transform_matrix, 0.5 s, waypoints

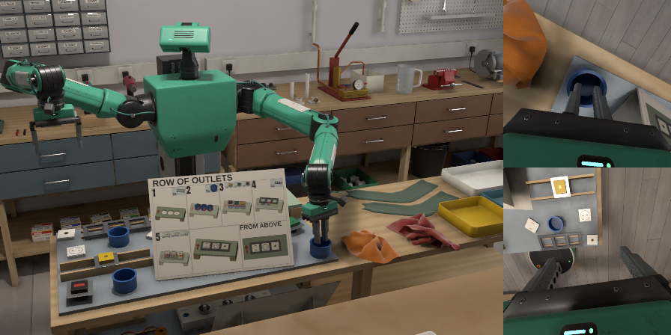R 440 -538 366, 0 0 -100, 0 -100 0, 110. L 790 177 69, 14 2 -99, 19 -98 1, 20. Base. Camera 2071 -631 942, -84 37 -39, 41 91 0
right matrix: 1.000 0.000 -0.002 0.440 0.000 -1.000 0.002 -0.538 -0.002 -0.002 -1.000 0.366; gripper: 0.110
left matrix: 0.971 0.191 0.140 0.790 0.190 -0.982 0.018 0.177 0.141 0.009 -0.990 0.069; gripper: 0.020
base: 0.000 0.000 0.000

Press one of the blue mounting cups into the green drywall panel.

right matrix: 1.000 0.000 -0.001 0.440 0.000 -1.000 0.001 -0.538 -0.001 -0.001 -1.000 0.366
left matrix: 0.971 0.191 0.141 0.790 0.190 -0.982 0.018 0.177 0.142 0.009 -0.990 0.045
